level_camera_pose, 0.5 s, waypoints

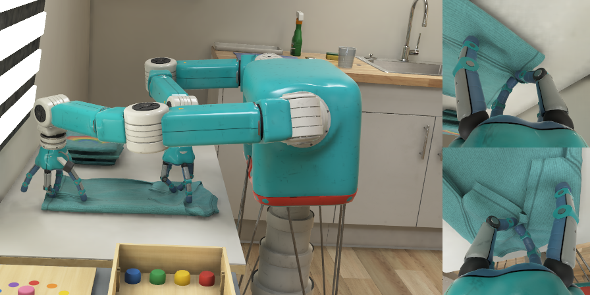R -70 573 1567, -1 100 1, 88 0 48, 0, tips 0 -7 120, 78 0 121, 0 5 119, -75 0 122. L -364 572 1471, -1 99 11, -14 10 -98, 0, tips 0 7 120, 76 0 122, 0 -5 118, -76 0 122. Base. Camera 1343, 2 28 96, 100 -8 0
R483643642499600501588500548000t500500500i500500500m500500500r500500500 L409643618499599511486510402000t500500500i500500500m500500500r500500500 B500500500

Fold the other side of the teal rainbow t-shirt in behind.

R483644643t500523481m500470473 L409645621499599513486513402000t500479484i499500500m500528475r500500499
